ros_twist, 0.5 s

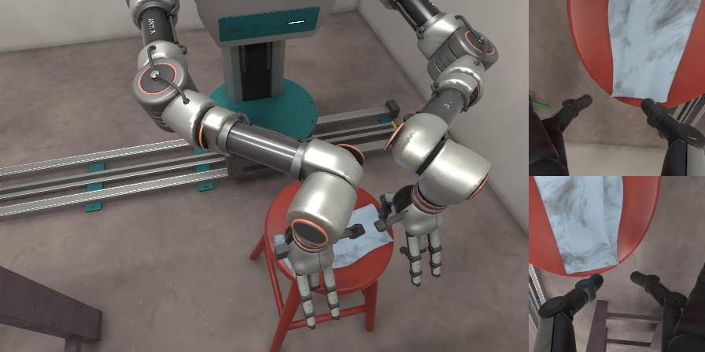R 715 -74 513, -6 -1 -100, 99 12 -7, 34, tips 0 -27 145, 23 103 129, 0 25 147, -23 103 129. L 683 140 501, -9 -3 -100, -98 -16 10, 62, tips 0 40 145, 23 -103 129, 0 -39 147, -23 -103 129. Base. Camera 936 -194 1135, -58 13 -81, 22 98 0

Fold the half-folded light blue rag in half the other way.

right_twist: {linear: {x: -0.085, y: -0.129, z: 0.079}, angular: {x: 0.01, y: -0.11, z: 0.03}}
right_gripper: {position: 0.035}
right_thumb: {thumb_x: 0.000, thumb_y: 0.000, thumb_z: 0.000}
right_index: {index_x: 0.000, index_y: 0.000, index_z: 0.000}
right_middle: {middle_x: 0.000, middle_y: 0.000, middle_z: 0.000}
right_ring: {ring_x: 0.000, ring_y: 0.000, ring_z: 0.000}
left_twist: {linear: {x: -0.047, y: 0.015, z: 0.003}, angular: {x: -0.16, y: 0.14, z: 0.69}}
left_gripper: {position: 0.063}
left_thumb: {thumb_x: 0.000, thumb_y: 0.000, thumb_z: 0.000}
left_index: {index_x: 0.000, index_y: 0.000, index_z: 0.000}
left_middle: {middle_x: 0.000, middle_y: 0.000, middle_z: 0.000}
left_ring: {ring_x: 0.000, ring_y: 0.000, ring_z: 0.000}
cmd_vel: {linear: {x: 0.000, y: 0.000}, angular: {z: 0.000}}
